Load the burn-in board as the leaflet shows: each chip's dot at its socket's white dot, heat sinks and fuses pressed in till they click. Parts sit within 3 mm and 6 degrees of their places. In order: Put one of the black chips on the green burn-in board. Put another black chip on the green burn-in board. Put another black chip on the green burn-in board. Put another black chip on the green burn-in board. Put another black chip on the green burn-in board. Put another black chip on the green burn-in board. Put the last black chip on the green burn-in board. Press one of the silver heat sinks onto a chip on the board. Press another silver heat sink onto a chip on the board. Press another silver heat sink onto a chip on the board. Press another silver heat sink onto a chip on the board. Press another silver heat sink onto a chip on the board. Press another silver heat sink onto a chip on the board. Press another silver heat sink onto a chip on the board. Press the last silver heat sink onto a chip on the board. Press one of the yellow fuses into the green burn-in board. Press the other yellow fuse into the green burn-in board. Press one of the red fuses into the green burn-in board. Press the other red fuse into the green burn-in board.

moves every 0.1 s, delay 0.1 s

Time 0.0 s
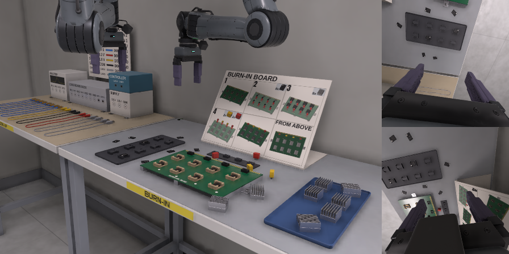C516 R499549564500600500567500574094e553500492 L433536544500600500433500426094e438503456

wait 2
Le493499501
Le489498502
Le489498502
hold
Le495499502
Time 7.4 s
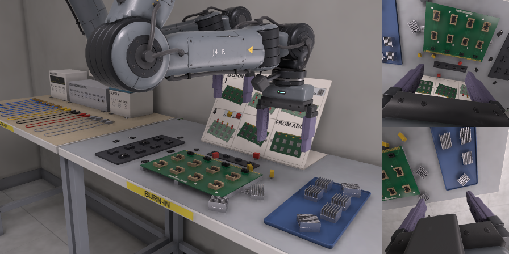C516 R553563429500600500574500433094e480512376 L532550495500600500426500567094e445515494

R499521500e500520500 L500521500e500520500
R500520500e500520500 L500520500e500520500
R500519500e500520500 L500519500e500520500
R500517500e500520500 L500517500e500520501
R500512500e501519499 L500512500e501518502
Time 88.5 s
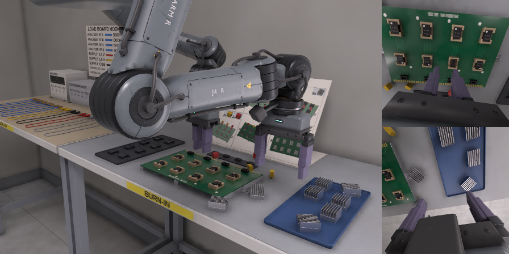C516 R552577429500600500574500433094e480528376 L509588496500600500436500577028e456498542

L468501536500516501497
L469501536500516500500
L469500537500516500500
L469500537500516500500e463482519
L468500537499516500500
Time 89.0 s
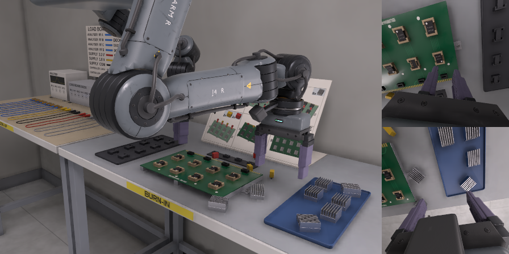C516 R552577429500600500574500433094e480528376 L492588517500600500463500593033e436492556

L468499537500516500500
L468499536500516500500
L469500536500516500500
L469500536500516500500
L469500536500516500500e470483504
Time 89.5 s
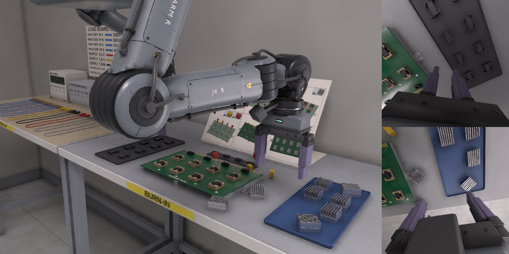C516 R552577429500600500574500433094e480528376 L475588537500600500492500600030e415483563

L469501536500517500500
L470500536500517500500
L469500536500516500500
L469500536500516500500
L469501536500515500500
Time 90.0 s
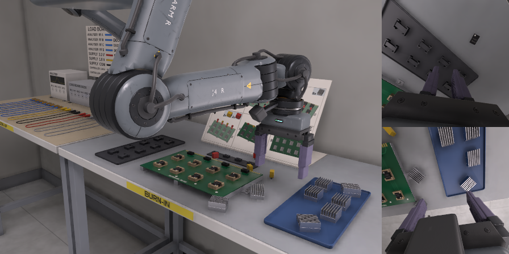C516 R552577429500600500574500433094e480528376 L459588558500600499524500597030e399475563

L470506535500513500500e485491498
L472513531501510500500
L482520520501505500500
L491524509
L499520503
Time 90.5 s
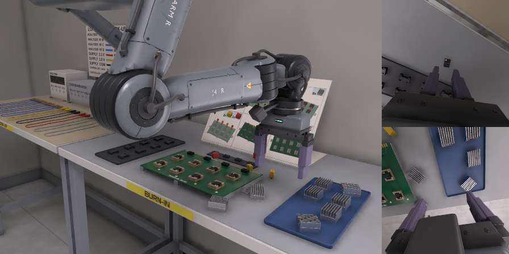C516 R552577429500600500574500433094e480528375 L444593575500600500543500590030e392472562

L501512501
L500506500500500500500
hold
hold
hold
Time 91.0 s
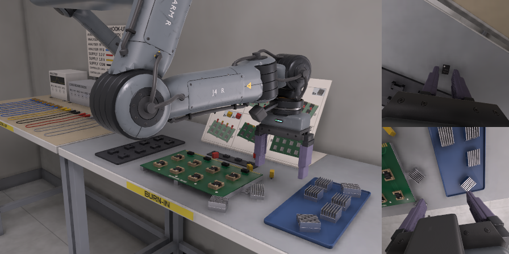C516 R552577429500600500574500433094e480528375 L444600576500600500543500590030e394476562

L500502500
L500504501
L500505501
L500506500
L499506500
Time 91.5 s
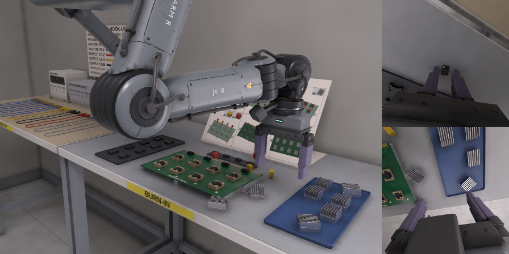C516 R552577429500600500574500433094e480528375 L444601576500600500543500590030e395477562

L500506500
L501505500
L501504500
hold
L499502500
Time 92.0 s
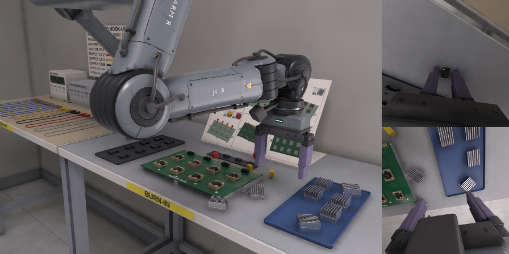C516 R553577429500600500574500433094e480528375 L444604576500600500543500590030e396478562

hold
hold
hold
L500500500500500500496
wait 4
L500500500500500500496
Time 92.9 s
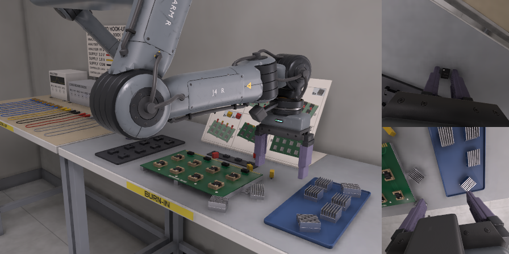C516 R552577429500600500574500433094e480528375 L444604576500600500543500590026e396479562

hold
L500500500500500500496
hold
L500500500500500500496
hold
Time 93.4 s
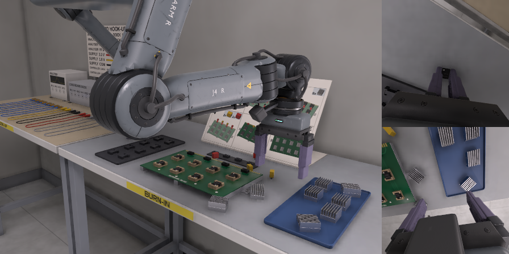C516 R552577429500600500574500433094e480528375 L444604576500600500543500590018e396479562

L500500500500500500496
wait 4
L500497500
L500493500
L500486501
L501480500500501500500
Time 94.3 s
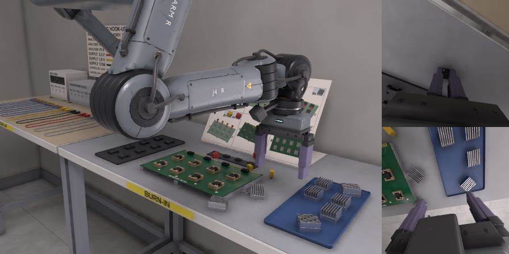C516 R553577429500600500574500433094e480528375 L443602576500600500543500590016e396478562

L502474498500504500500
L504472495500509500500e492483502
L510476488500513500500
L516484480500516500500
L520493474500518500500
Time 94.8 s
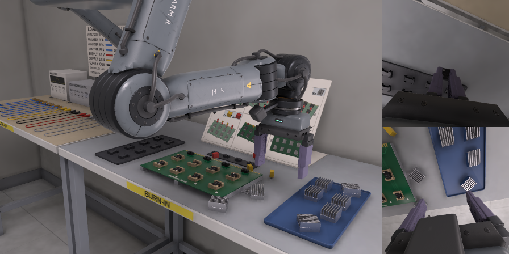C516 R552577429500600500574500433094e480528376 L447589572500600500557499582016e391471563

L521499473500518500500
L522500473500518500500
L521500473500518500500
L521500474500518500500e523503504
L522500474499517500500
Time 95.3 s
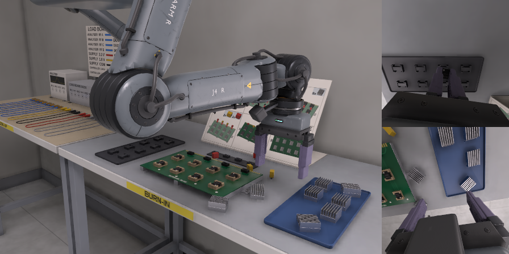C516 R552577429500600500574500433094e480528375 L458588557500600501581499558016e398472564

L523500474500517500500
L521501473500518501500
L521501472500518500500
L521500473500518500500
L521500473500518500500
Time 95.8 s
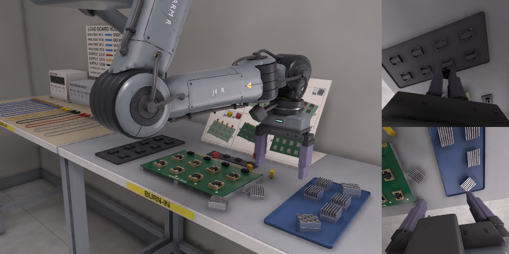C516 R553577429500600500574500433094e480528375 L470588542500600500596500528016e412475565

L522500474500517500500e531503499
L521500474500517500500
L522499474500518500500
L522500473500518500500
L522500473500518500500
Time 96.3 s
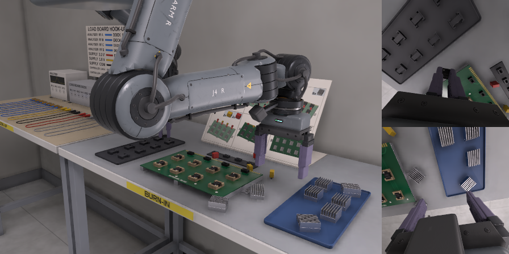C516 R552577429500600500574500433094e480528375 L481588527500600501600500494016e429478563

L522500473500518500500
L522500473500517500500
L522500473500517500500
L522500473500518500500e533501486
L521500474500518500500e533500485
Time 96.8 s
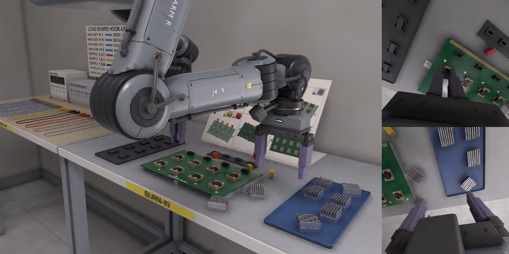C516 R552577429500600500574500433094e480528375 L493588512500600501592500461016e446481557

L521500474500518500500e531501484
L520502474500518500500e529503482
L519505475500516500500e526504481
L514511482500510500500
L508515490
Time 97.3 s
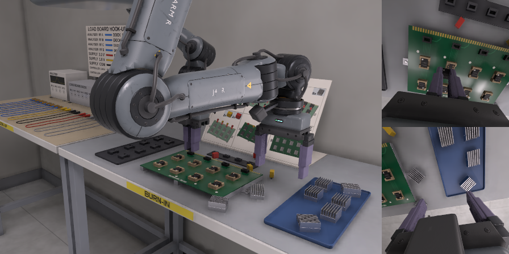C516 R553577429500600500574500433094e480528375 L504590498500600501575500434016e463482548

L503513496
L501508499
L500504500
hold
hold
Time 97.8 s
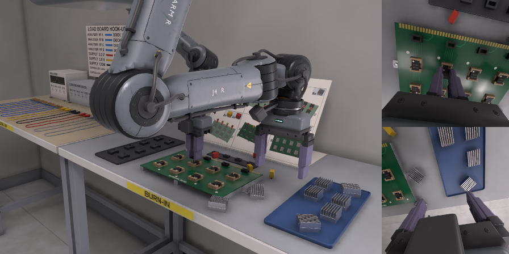C516 R552577429500600500574500433094e480528375 L505595496500600501574500433016e465486544

hold
L501502501
L501504501499500500500
L501504500
L500504500
L500504499
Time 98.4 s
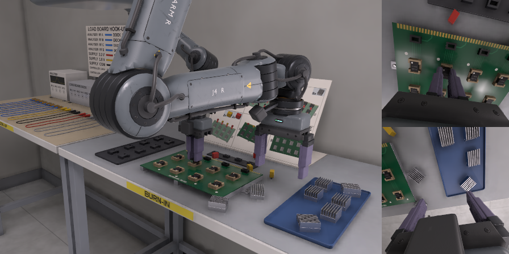C516 R552577429500600500574500433094e480528375 L505596497500600500574500433016e465486544

L501504500
L501503500
hold
hold
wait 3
L499500499
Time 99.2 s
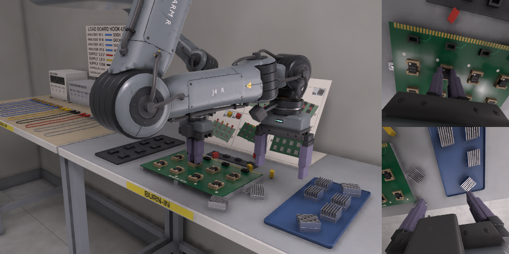C516 R552577429500600500574500433094e480528375 L506598496500600500574500433016e465487543

hold
hold
hold
L500500501500500500515
L500500501500500500512
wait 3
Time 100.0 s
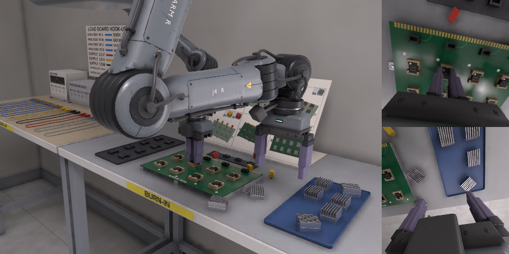C516 R552577429500600500574500433094e480528375 L505598496500600500574500433016e465487543

hold
hold
hold
R500500501 L500496499
R499501503 L500491500
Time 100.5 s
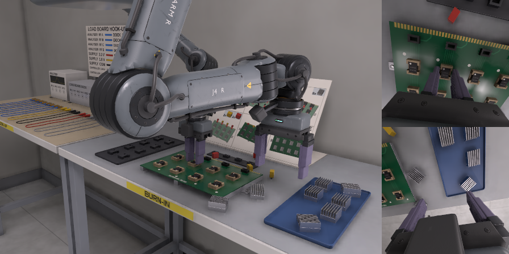C516 R552577429500600500574500433094e480528375 L505598496500600500574500433028e465487543

R498502505 L500482501
R497502507500500500460 L499474501500500500532
R497503510500497500460 L496467502
R496504513500493500460 L490463506
R495504514500492500460 L478470512e484478520
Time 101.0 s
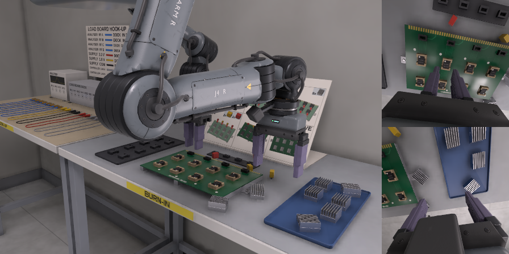C516 R551578433500600500576500435081e482529375 L504584497501600500574499433028e464481547

R495504514500492500472 L467481518
R495504514500492500500 L461491521
R495503514500492500500 L460497522
R495503514500492500500 L460500522
R495504514500492500500 L459500522
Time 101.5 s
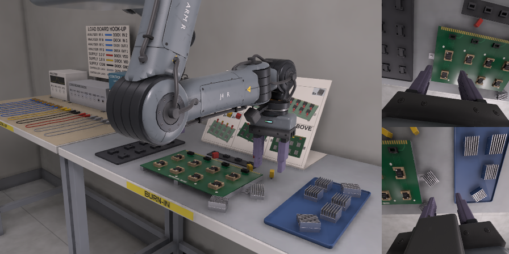C516 R549580441500600499585499448046e487530375 L486577508501600500574499433060e448473559

R495505514501492500500 L459500522
R496505513501492501500 L459501522e454490511
R496505513500492501500 L459501522
R496507513500491500500 L461500523
R496509511500492499500 L461500522e443495499
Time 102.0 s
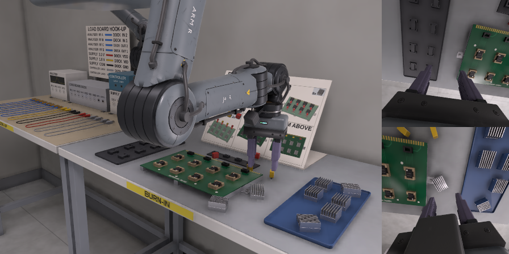C516 R547583448500600500592500462046e490532378 L463577521500600500574500433060e422469567

R497510509500492500500 L459500521e439497494
R498512507500492500500 L459500522e440494490
R498513507500492500500 L460500522e442494485
R499514504500492500500 L461500522e443494480
R500514501500493500500 L461500521
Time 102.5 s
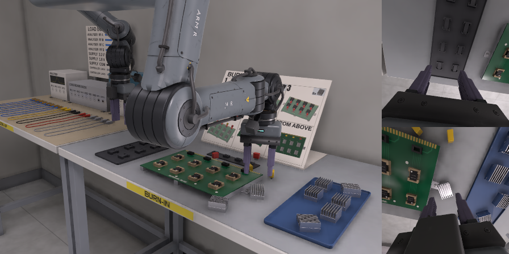C516 R545590453500600500597500477046e492533379 L441577533500600500574499433060e390465563

R500512500500496500500 L466500518
R500510500 L473501514
R500506500 L483500510
R500503500 L490500506
L496500502
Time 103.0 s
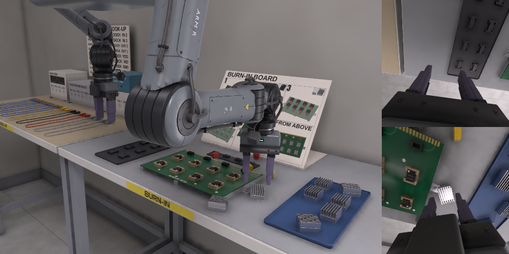C516 R545595453500600500598500482046e492533380 L427577541500600500574499433060e369461554

hold
L500500500
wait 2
R500502500500498500500
R501505500501497500500
R501507500501497500500
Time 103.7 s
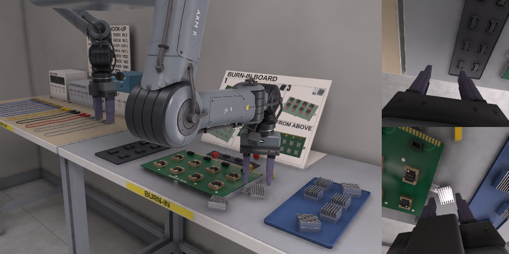C516 R545596453500600500599500483046e492533380 L426577541500600500574500433060e368461553

R501507500500498500500
R501506500
R501506500500499500500
R500506500
R500505500
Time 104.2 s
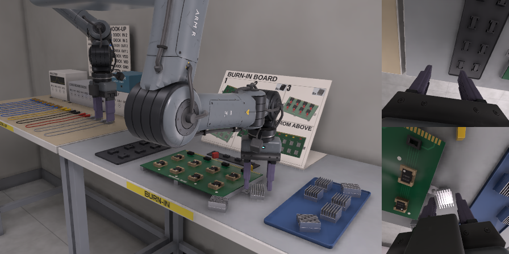C516 R546599453500600500599500487046e492533381 L426577541500600500574500433060e368461553

R500503500
R500502500
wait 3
R500500500500500500460
R500500500500500500460
R500500500500500500460
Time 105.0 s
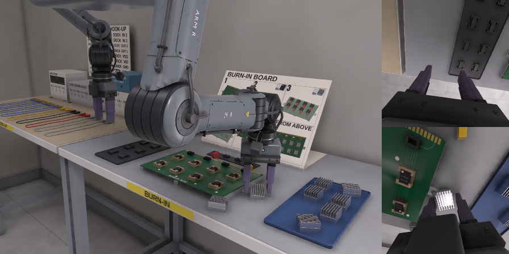C516 R546601453500600500599500486046e492533381 L426577541500600500574500433060e368461553

hold
R500500500500500500460
R500500500500500500490
R500500500500500500490
R500500500500500500490
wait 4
R500498500
R500495500
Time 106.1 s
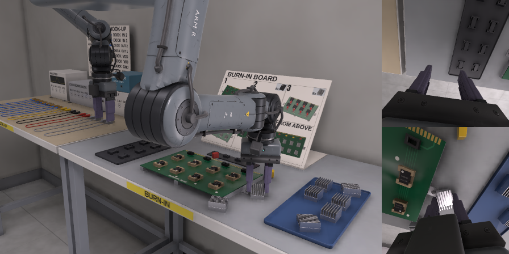C516 R546601453500600500599500486033e492533381 L426577541500600500574500433060e368461553

R500490500
R500486500500501500500
R499481501500504500500
R498477503500507500500
R495479508500511500500
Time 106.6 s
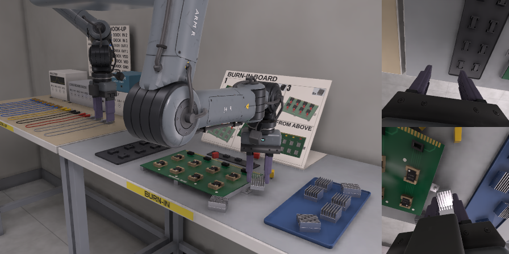C516 R545593453500600500598500482033e491533380 L426577541500600500574500433060e368461553

R491484514500515500500
R487491518500517500500
R485497520500517500500
R485499520500517500500
R485500520500517501500
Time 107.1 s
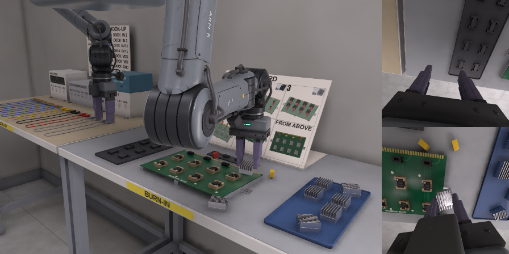C516 R539587462501600500589499455033e499534380 L426577541500600500574500433060e368461553

R484501520500516501500
R485503520500515500500
R490507514500511500500
R494509509
R496508504501501500500
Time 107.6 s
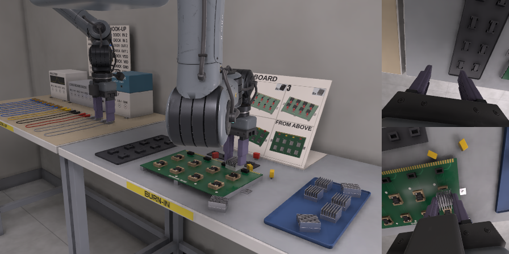C516 R533589471500600500574500433033e506535385 L426577541500600500574500433060e368461553

R499506501
hold
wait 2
R500501500
R501503500499501501500
R501504501
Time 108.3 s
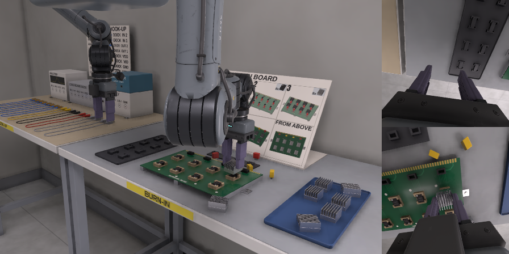C516 R532592472500600500574500433033e505536386 L426577541500600500574500433060e368461553

R500504501
R500504500
R500504499
R500503500
R500502500
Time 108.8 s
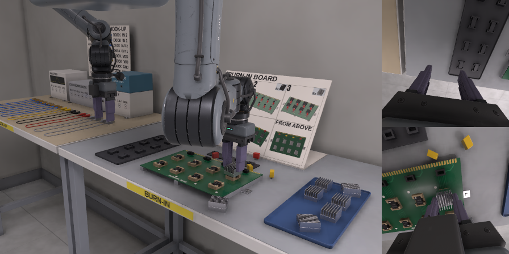C516 R532594472499600500574500432033e504536387 L426577541500600500574500433060e368461553

R500502500
R500502500
R500502500
hold
R500503500
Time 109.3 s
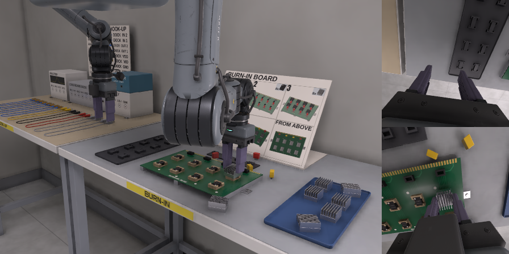C516 R532595472499600499574500432033e504536387 L426577541500600500574500433060e368461553

hold
R500500500
hold
hold
hold
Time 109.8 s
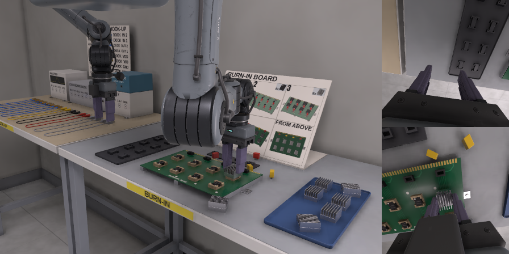C516 R532595472499600500574500432033e504536387 L426577541500600500574500433060e368461553

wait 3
R500502500
R500505500
R500507501
R500505501
R500505501
R500506501501500500500
